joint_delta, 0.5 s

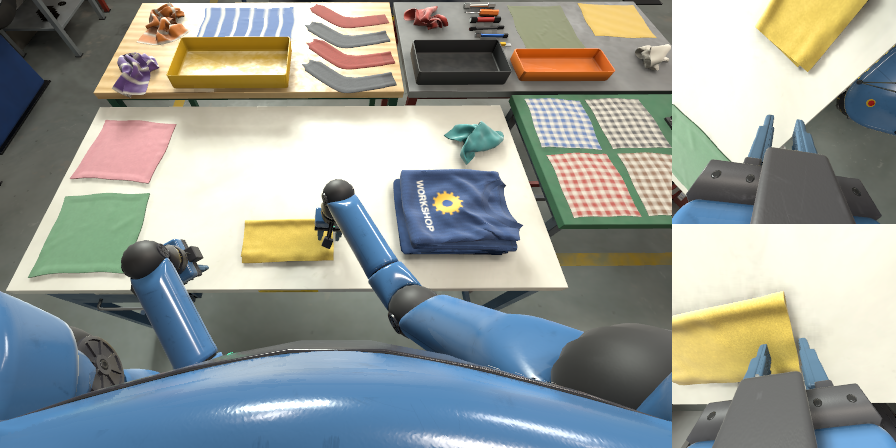R joints -26 19 71 6 -87 26, 503 22 833, 0 12 -99, 0 -99 -12, 42. L joints 32 -13 123 10 -92 -90, 380 357 921, 34 0 -94, -81 -50 -29, 29. Torso joints 759. Base. Head 0 62. Camera 95 0 1666, 47 0 -88, 0 -100 0

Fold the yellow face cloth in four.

R495493483500525502500 B500500500
